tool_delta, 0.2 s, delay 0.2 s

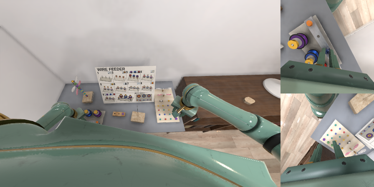R 218 528 186, 0 100 0, -80 0 60, 36. L -397 654 169, 0 100 0, -70 0 -71, 13. Base. Head 12 59. Camera 721, 0 86 52, 100 0 0

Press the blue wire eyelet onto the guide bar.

R500500500500500500499 L500500503500500500487 B500500500 E500500
